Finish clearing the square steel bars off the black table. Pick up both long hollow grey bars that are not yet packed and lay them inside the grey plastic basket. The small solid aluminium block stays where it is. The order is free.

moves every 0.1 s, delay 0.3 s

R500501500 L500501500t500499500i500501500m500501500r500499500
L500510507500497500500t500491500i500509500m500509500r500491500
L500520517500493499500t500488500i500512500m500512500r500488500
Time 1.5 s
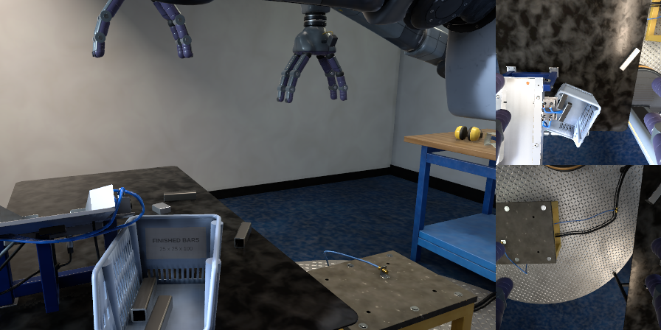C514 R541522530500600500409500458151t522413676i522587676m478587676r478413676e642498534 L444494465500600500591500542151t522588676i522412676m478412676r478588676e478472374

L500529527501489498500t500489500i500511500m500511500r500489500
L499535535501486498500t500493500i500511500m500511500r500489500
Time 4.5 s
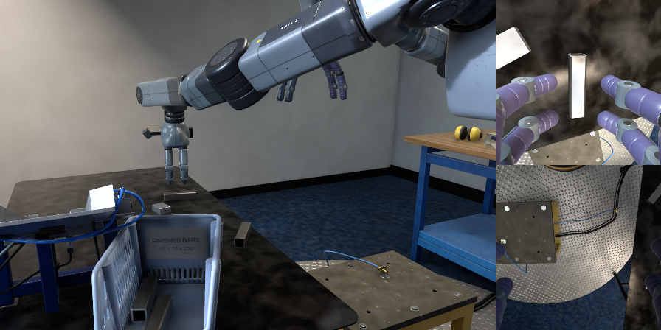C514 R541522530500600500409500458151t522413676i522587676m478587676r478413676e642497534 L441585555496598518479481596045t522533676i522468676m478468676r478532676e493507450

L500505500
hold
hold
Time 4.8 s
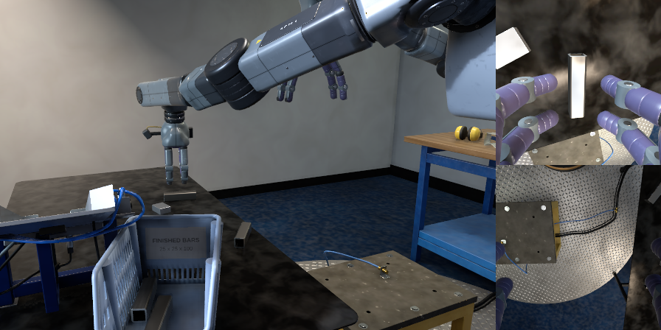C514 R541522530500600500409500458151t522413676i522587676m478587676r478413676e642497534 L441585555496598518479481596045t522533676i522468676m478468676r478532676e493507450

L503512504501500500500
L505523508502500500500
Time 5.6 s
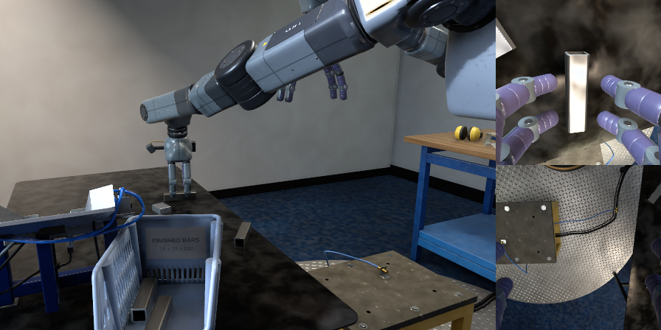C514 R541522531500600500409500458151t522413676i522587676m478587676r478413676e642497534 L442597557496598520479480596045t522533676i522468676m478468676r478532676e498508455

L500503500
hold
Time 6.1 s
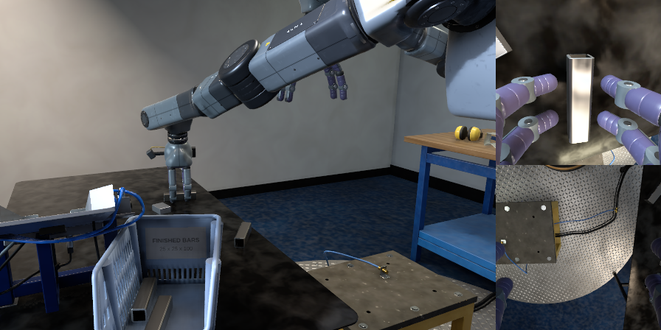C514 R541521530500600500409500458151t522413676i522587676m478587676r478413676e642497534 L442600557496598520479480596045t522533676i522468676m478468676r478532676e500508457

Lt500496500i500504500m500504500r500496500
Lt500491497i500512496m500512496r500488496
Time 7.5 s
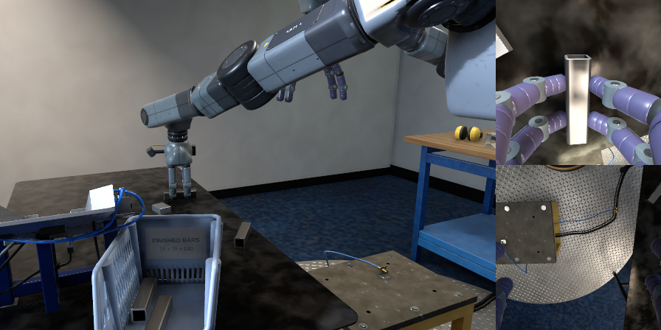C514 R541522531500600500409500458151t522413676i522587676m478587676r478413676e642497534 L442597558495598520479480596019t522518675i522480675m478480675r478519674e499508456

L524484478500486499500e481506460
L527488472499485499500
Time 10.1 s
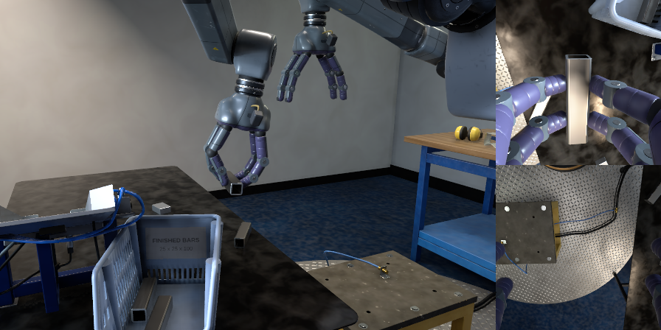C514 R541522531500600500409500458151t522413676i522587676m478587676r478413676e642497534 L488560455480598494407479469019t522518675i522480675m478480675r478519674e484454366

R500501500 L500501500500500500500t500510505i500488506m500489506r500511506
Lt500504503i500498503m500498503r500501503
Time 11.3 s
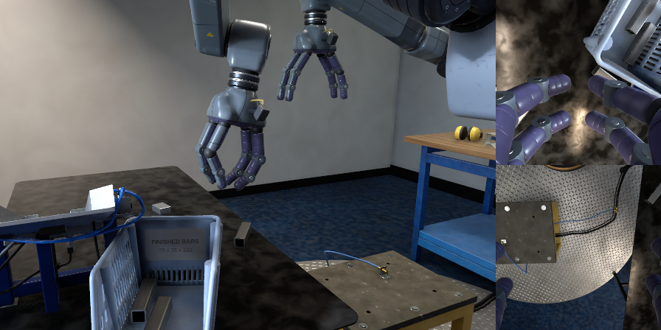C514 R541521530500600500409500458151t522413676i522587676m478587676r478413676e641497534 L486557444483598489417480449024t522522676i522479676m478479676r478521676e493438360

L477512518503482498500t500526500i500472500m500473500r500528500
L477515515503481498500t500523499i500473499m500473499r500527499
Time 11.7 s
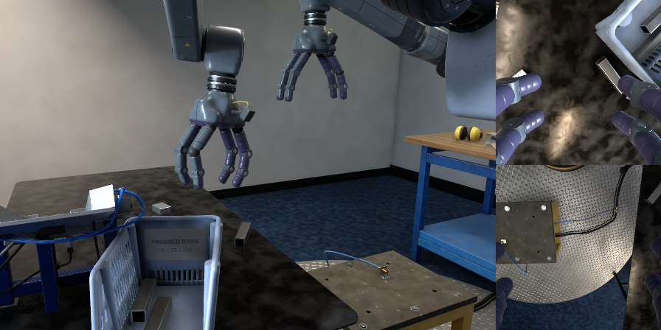C514 R541521530500600500409500458151t522413676i522587676m478587676r478413676e641497534 L477560453490599489432485429090t522555676i522446677m478446677r478554677e486448364

L479524507504482499500m500488500
L481526504504482499500t500503500i500496500
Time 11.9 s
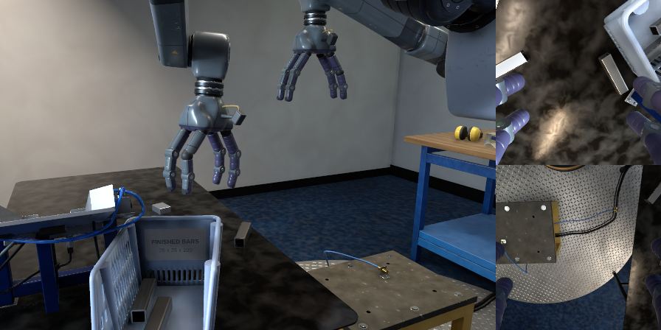C514 R541521530500600500409500458151t522413676i522587676m478587676r478413676e641497534 L473563456493599490443488419123t522571676i522429676m478429676r478571677e484453366

L483527502504482499500t500501499
L485529500505482500500t500501499
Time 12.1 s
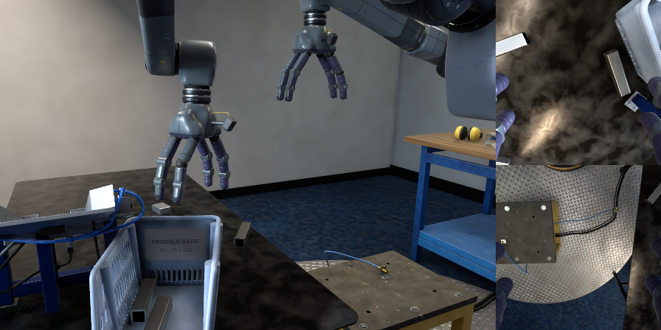C514 R541521530500600500409500458151t522413676i522587676m478587676r478413676e641497534 L468567458496600492454491412151t522585676i522414676m478414676r478586676e482458367

L488530497505482500500t500501500
L491529495504486500500
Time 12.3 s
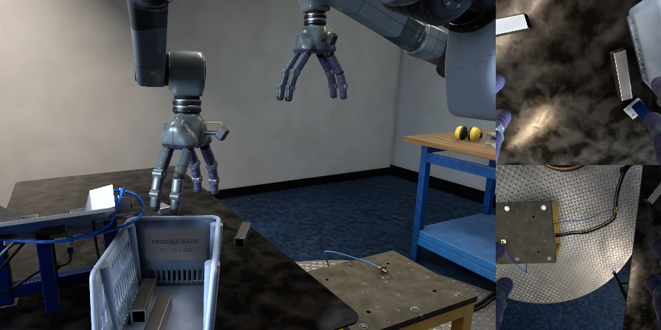C514 R541521530500600500409500458151t522413676i522587676m478587676r478413676e641497534 L463572459498600494467494406151t522586676i522412676m478412676r478588676e481461368

L494527495502491500500
L497518497501495500500
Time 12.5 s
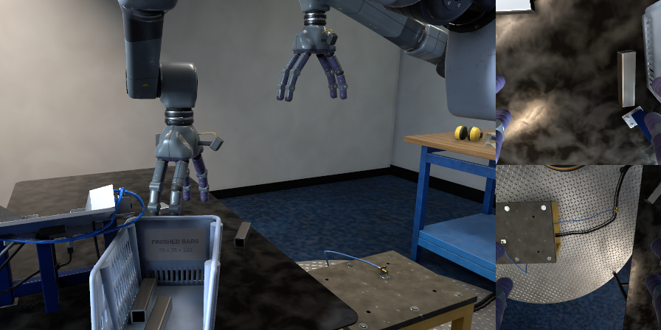C514 R541521530500600500409500458151t522413676i522587676m478587676r478413676e641497534 L460578459499600497481497402151t522588675i522412676m478412676r478588676e480463369

hold
L500503500
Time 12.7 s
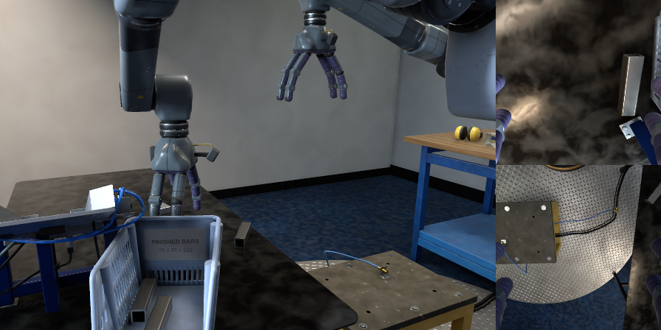C514 R541521530500600500409500458151t522413676i522587676m478587676r478413676e641497534 L459584458500600499490499400151t522588676i522412676m478412676r478588676e480465369

L501503500
hold
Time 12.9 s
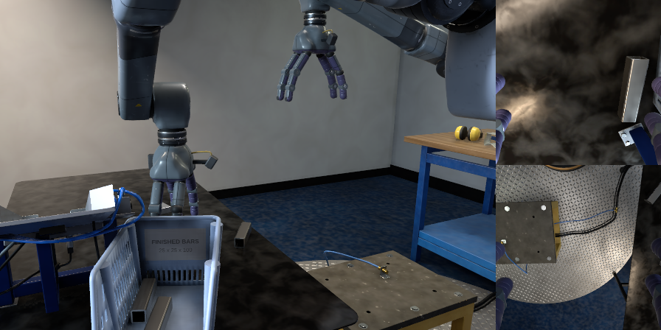C514 R541521530500600500409500458151t522413676i522587676m478587676r478413676e641497534 L458587457500600500493500400151t522588676i522412676m478412676r478588676e480466369

hold
L498508496500501500500
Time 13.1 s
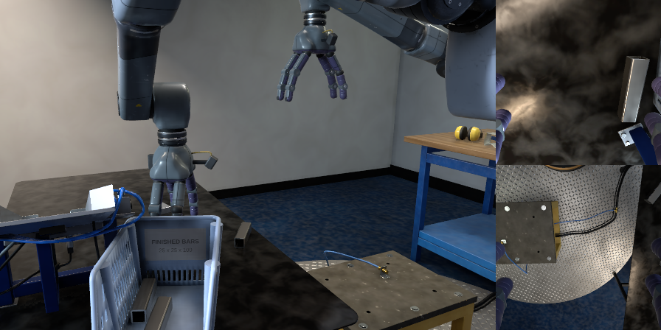C514 R541521530500600500409500458151t522413676i522587676m478587676r478413676e641497534 L458587457500600500493500400151t522588676i522412676m478412676r478588676e480466369

L495514493
L493519491500501500500
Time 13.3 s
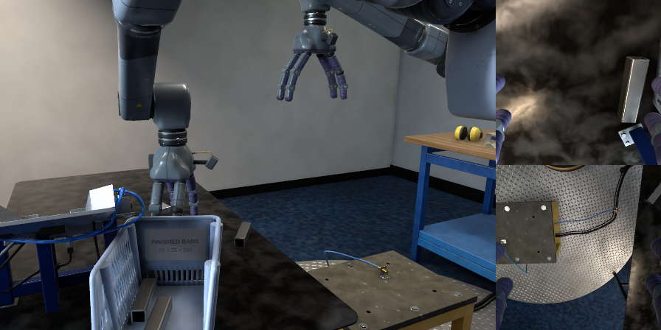C514 R541521530500600500409500458151t522413676i522587676m478587676r478413676e641497534 L458587457500600500493500400151t522588676i522412676m478412676r478588676e480466369

L492520491
L494520493
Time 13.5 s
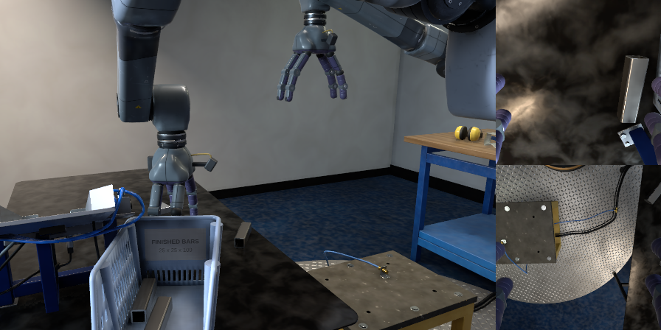C514 R541521530500600500409500458151t522413676i522587676m478587676r478413676e641497534 L458588456500600500492500400151t522588676i522412676m478412676r478588676e480466369

L496520495
L498518498
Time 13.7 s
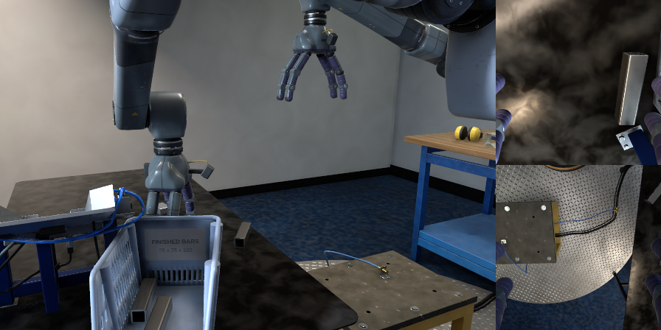C514 R541521530500600500409500458151t522413676i522587676m478587676r478413676e641497534 L456592454500600500492500400151t522588676i522412676m478412676r478588676e480467370

L499514500
L501510502
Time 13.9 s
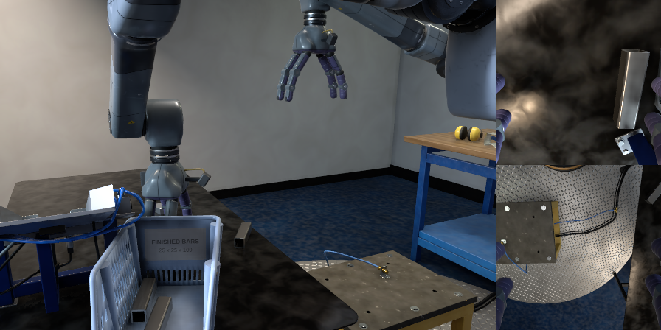C514 R541521530500600500409500458151t522413676i522587676m478587676r478413676e641497534 L455596453500600500491500400151t522588676i522412676m478412676r478588676e479469370

L501507505
L501504510
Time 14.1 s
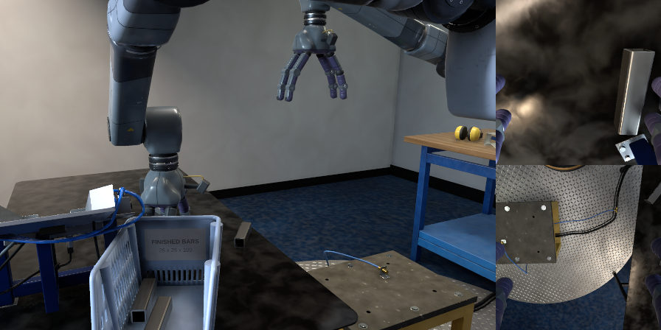C514 R541521530500600500409500458151t522413676i522587676m478587676r478413676e641497534 L454599453500600500492500400151t522588676i522412676m478412676r478588676e479471370

L501503515
L502503519
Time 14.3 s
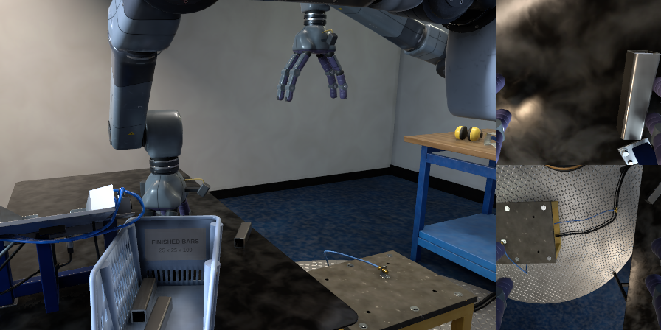C514 R541521530500600500409500458151t522413676i522587676m478587676r478413676e641497534 L454600453500600500491500400151t522588676i522412676m478412676r478588676e479473371

L503503521
L502502519
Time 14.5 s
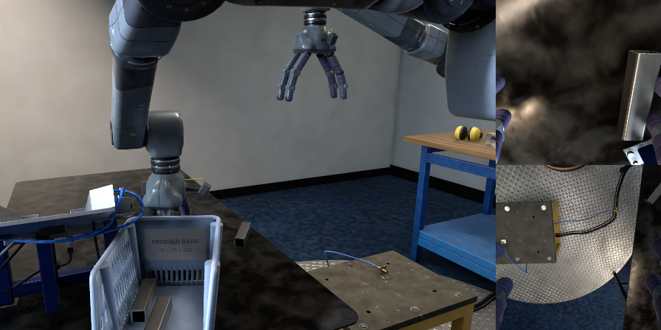C514 R541521530500600500409500458151t522413676i522587676m478587676r478413676e641497534 L454601456500600500492500400151t522588676i522412676m478412676r478588676e479475371

L501502515
L501503510
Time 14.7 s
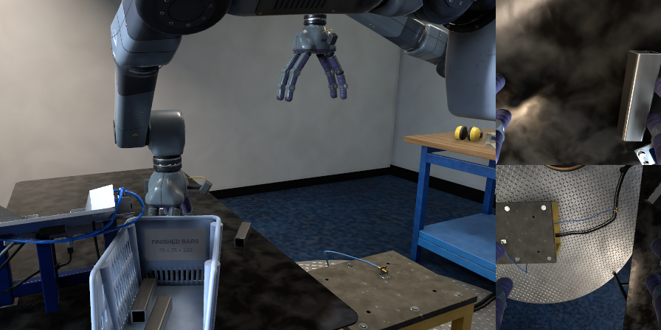C514 R541521530500600500409500458151t522413676i522587676m478587676r478413676e641497534 L455601460500600500491500400151t522588676i522412676m478412676r478588676e478478373

L501503507
hold
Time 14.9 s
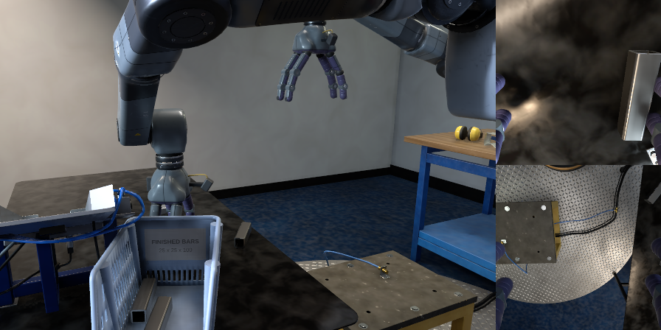C514 R541521531500600500409500458151t522413676i522587676m478587676r478413676e641497534 L455601464500600500492500400151t522588676i522412676m478412676r478588676e478482374

hold
hold
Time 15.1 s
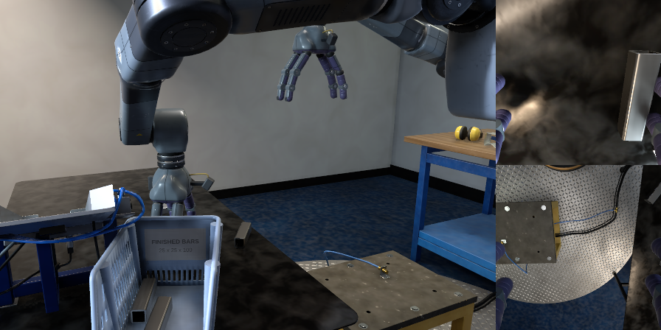C514 R541521530500600500409500458151t522413676i522587676m478587676r478413676e641497534 L455601466500600500492500400151t522588676i522412676m478412676r478588676e478485375

L501501491500500501500t500491500i500509500m500508500r500491500
L501500482t500488500i500512500m500512500r500487500
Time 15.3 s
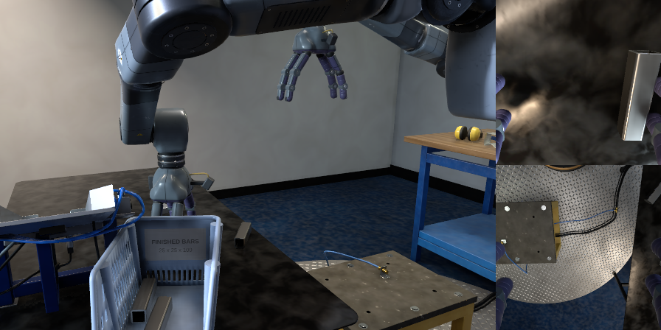C514 R541521530500600500409500458151t522413676i522587676m478587676r478413676e641497534 L455601466500600500492500400151t522588676i522412676m478412676r478588676e478486375

L501500478501500502500t500489500i500512500m500511500r500488500
L502501477501500503500t500492500i500511500m500510500r500489500
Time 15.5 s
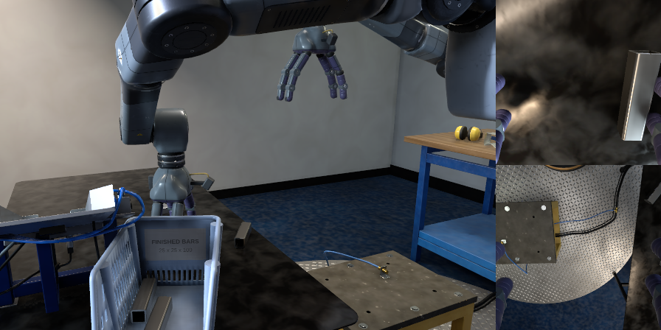C514 R541521530500600500409500458151t522413676i522587676m478587676r478413676e641497534 L455601466500600500491500400151t522587676i522413676m478413676r478588676e478486375

L502501478500500503500t500495500i500512500m500510500r500488500
L501502481500500503500t500495500i500512500m500510500r500488500
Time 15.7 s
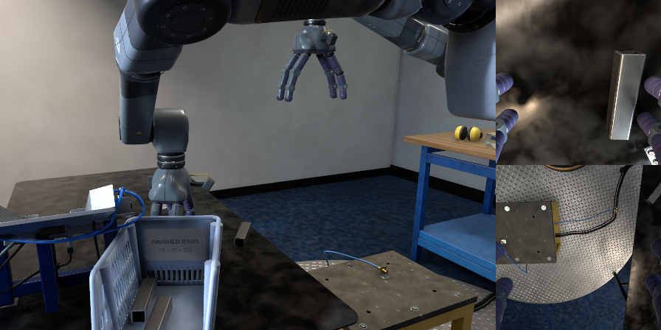C514 R541521531500600500409500458151t522413676i522587676m478587676r478413676e641497534 L455600461499600500492500400136t522578676i522423676m478423677r478577676e478481374

L501504485500500503500t500494500i500511500m500510500r500488500
L501505489500501502500t500493500i500512500m500510500r500488500
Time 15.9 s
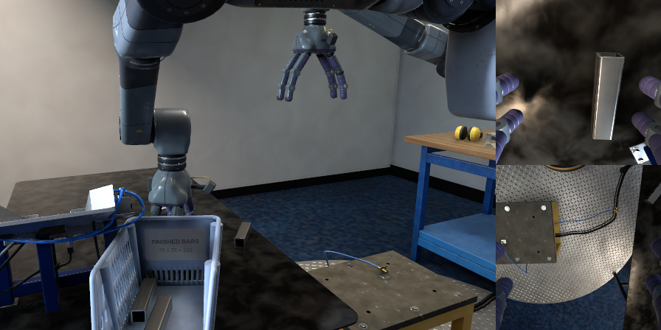C514 R541521530500600500409500458151t522413676i522587676m478587676r478413676e641497534 L456600456496600501492500400124t522573676i522429676m478428677r478571676e479475372

L501506493500501502500t500492500i500512500m500510500r500488500
L500506495t500491500i500512500m500511500r500488500
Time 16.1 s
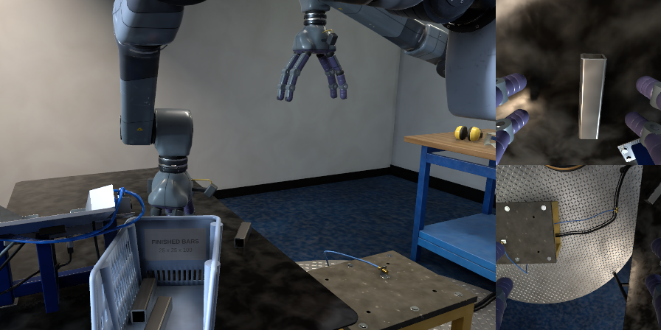C514 R541521530500600500409500458151t522413676i522587676m478587676r478413676e641497534 L456599453493600501492500400114t522570676i522437676m478434676r478563676e479470370

Lt500491500i500512500m500511500r500488500
Lt500491500i500512500m500511500r500488500
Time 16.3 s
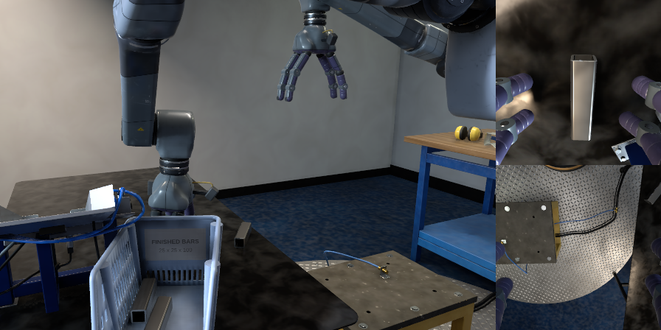C514 R541521530500600500409500458151t522413676i522587676m478587676r478413676e641497534 L456600451492600501491500400102t522565676i522444676m478441676r478556676e479468370

Lt500491500i500512500m500512500r500488500
L501503500t500491500i500511500m500512500r500489500
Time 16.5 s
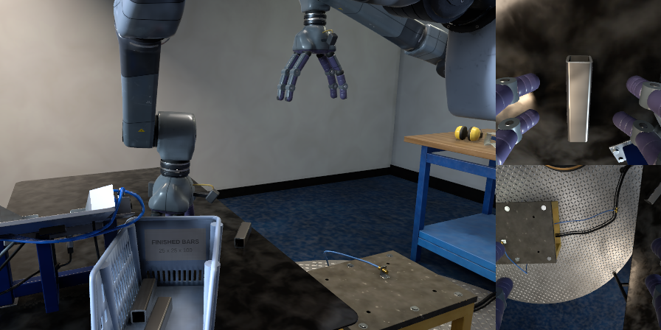C514 R541521530500600500409500458151t522413676i522587676m478587676r478413676e641497534 L456601450491600501491500400088t522559676i522451676m478447676r478549676e480468370

Lt500489500i500505500m500512500r500495500
Lt500488500i500504500m500506500r500496500
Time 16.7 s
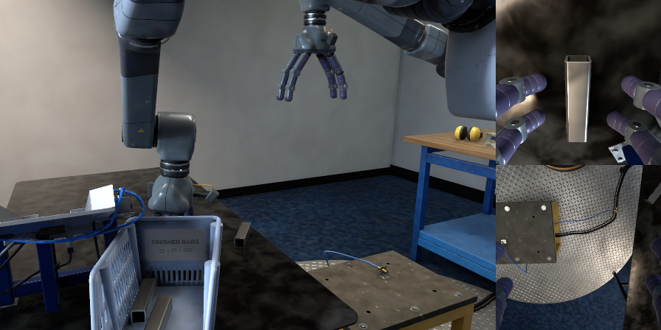C514 R541521530500600500409500458151t522413676i522587676m478587676r478413676e641497534 L456601450491600501491500400075t522553676i522458676m478454676r478541676e480468370

Lt500488500m500505500
Lt500494499i500511498m500511498r500489498
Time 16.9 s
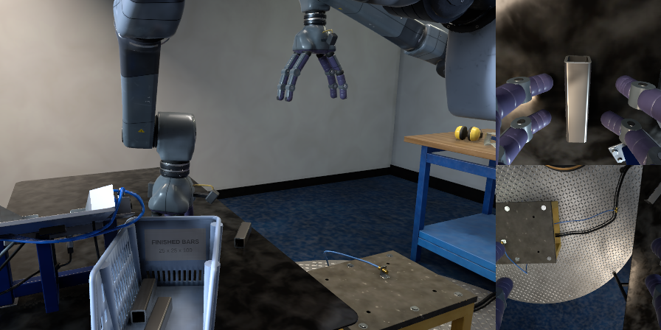C514 R541521530500600500409500458151t522413676i522587676m478587676r478413676e641497534 L456601450491600501491500400063t522547676i522465676m478461676r478535676e480468370

Lt500485495i500525492m500526491r500475492
Lt500493500i500507500m500507500r500494500
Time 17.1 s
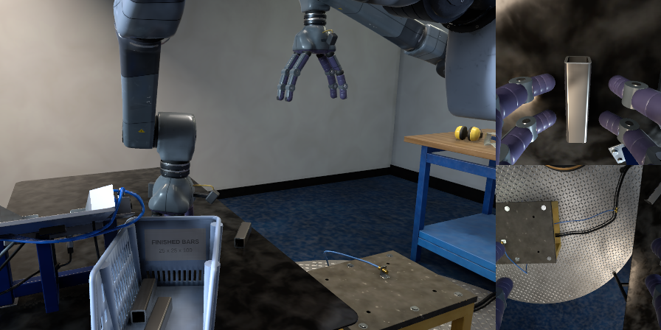C514 R541521530500600500409500458151t522413676i522587676m478587676r478413676e641497534 L456601450491600501491500400054t522539676i522466676m478465677r478533676e480468370

Lt500491501i500502502m500506502r500495502
Lt500493503i500491504m500493503r500506503
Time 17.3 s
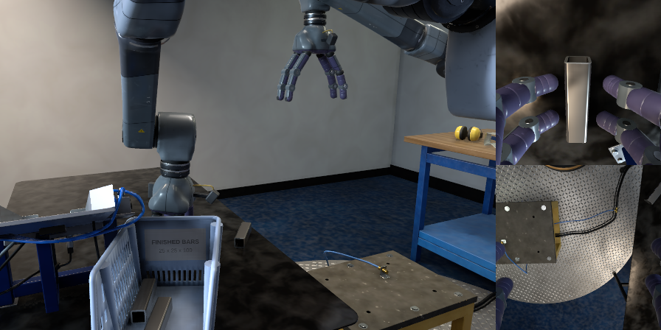C514 R541521530500600500409500458151t522413676i522587676m478587676r478413676e641497534 L456601450491600501491500400043t522534676i522472675m478472675r478527675e480468370

Lt500501500i500501500m500501500r500499500
Lt500494497i500514495m500514494r500487495
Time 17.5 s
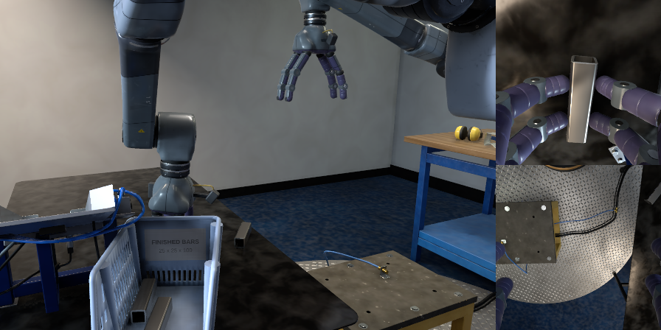C514 R541521530500600500409500458151t522413676i522587676m478587676r478413676e641497534 L456601450491600501491500400027t522526675i522480674m478479674r478522674e480468370

Lt500481491i500534486m500533486r500467486
Lt500473488i500538481m500539481r500461481
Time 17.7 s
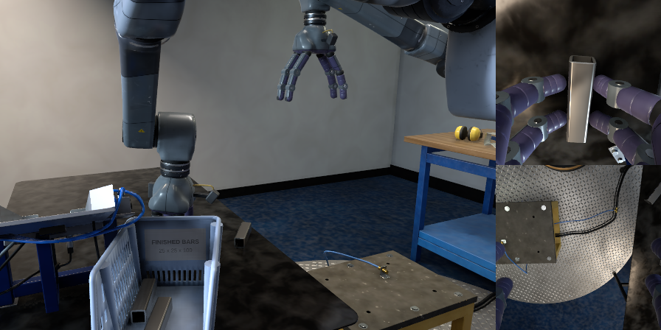C514 R541521530500600500409500458151t522413676i522587676m478587676r478413676e641497534 L456601450491600501491500400027t522522676i522476676m478477676r478523676e480468370

Li500535483m500537482
Lt500475489m500536482
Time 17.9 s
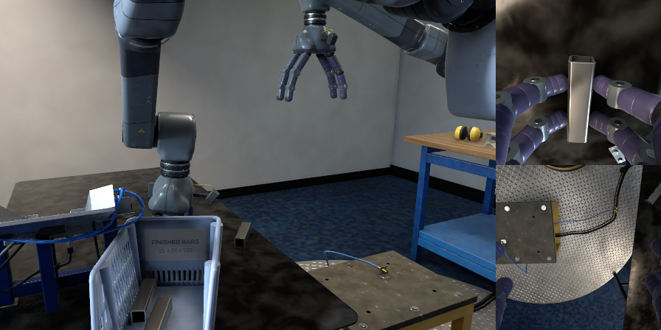C514 R541521530500600500409500458151t522413676i522587676m478587676r478413676e641497534 L456601450491600501491500400021t522522675i522482674m478481674r478521675e480468370

hold
Li500535482
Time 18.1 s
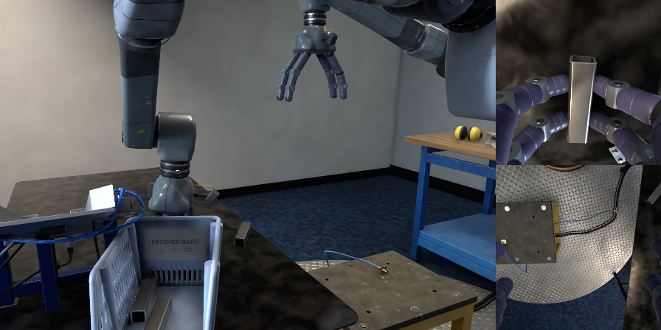C514 R541521530500600500409500458151t522413676i522587676m478587676r478413676e641497534 L456601450491600501491500400019t522521675i522483674m478482674r478520675e480468370

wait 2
L500491500
L500479500
L501468501
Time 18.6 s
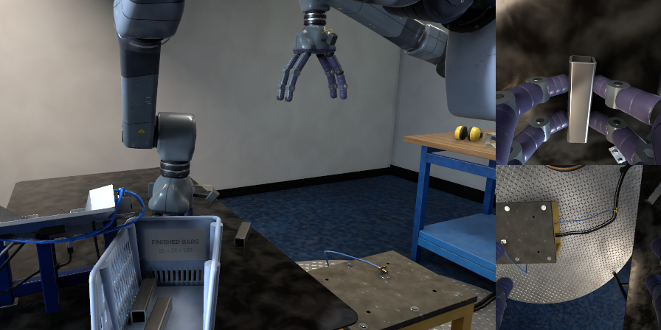C514 R541521530500600500409500458151t522413676i522587676m478587676r478413676e641497534 L456601450491600501491500400019t522521675i522483674m478482675r478520675e480468370

L503463500
L505456499e512468489
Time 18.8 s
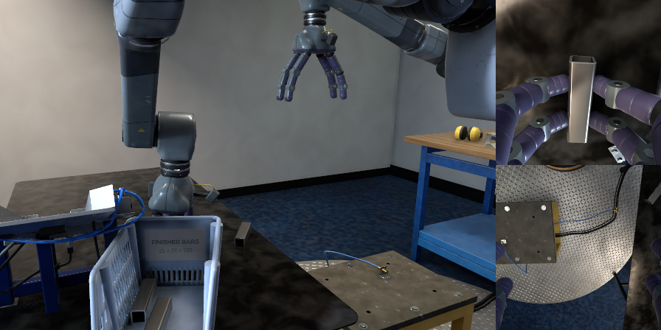C514 R541521530500600500409500458151t522413676i522587676m478587676r478413676e641497534 L456599450491600501491500400019t522521675i522483674m478482675r478520675e480466370

L509453496
L514454489
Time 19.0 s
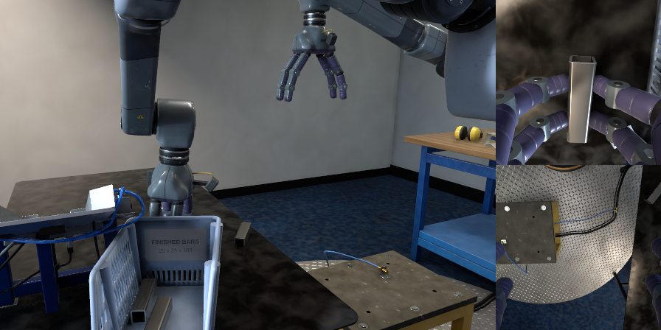C514 R541521530500600500409500458151t522413676i522587676m478587676r478413676e641497534 L456592450491600501491500400019t522521675i522483674m478482675r478520675e481461369

L518458481
L522465472
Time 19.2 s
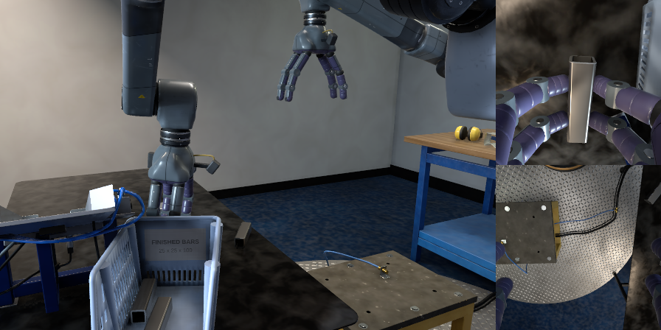C514 R541521531500600500409500458151t522413676i522587676m478587676r478413676e641497534 L457582450491600501491500400019t522521675i522483674m478482675r478520675e483454366

L524473464
L523483457
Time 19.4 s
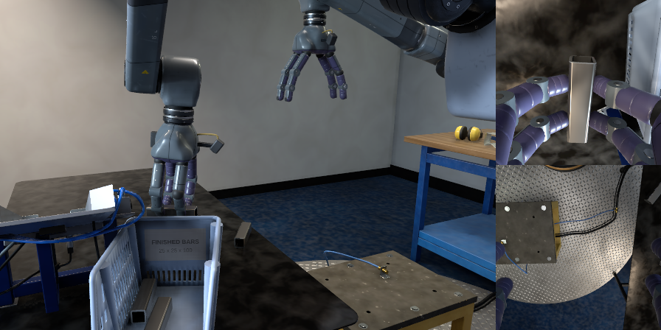C514 R541521531500600500409500458151t522413676i522587676m478587676r478413676e641497534 L460572448491600501491500400019t522521675i522483674m478482675r478520675e488445364

L520491452e544473476
L514497449500501499500e543480476
